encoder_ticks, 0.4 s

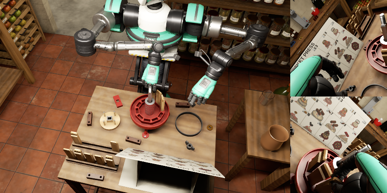R joints 100 14 -94 124 59 -100 110, 344 62 196, 2 -3 -100, 100 -3 2, 3, tips 15 36 124, 24 54 125, 6 54 125, -10 43 56, -22 42 51. L joints 101 87 -83 124 94 -65 7, 424 271 275, 1 0 -100, -85 52 -1, 25, tips 15 -27 125, 24 -67 126, 6 -67 126, -10 -40 66, -22 -39 60. Torso joints 307. Base. Camera 1075 179 1146, -58 -12 -81, -21 98 0
3189,2205,977,3459,2718,915,3297,3,15,36,124,24,54,125,6,54,125,-10,43,56,-22,42,51,3203,3043,1102,3462,3121,1312,2126,25,15,-27,125,24,-67,126,6,-67,126,-10,-40,66,-22,-39,60,307,0,0,2048

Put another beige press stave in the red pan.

3189,2206,978,3459,2719,914,3297,3,15,34,124,24,55,125,6,55,125,-10,42,56,-22,42,51,3203,3043,1102,3463,3121,1312,2126,26,15,-27,125,24,-66,126,6,-67,126,-10,-40,66,-21,-39,60,307,0,0,2048
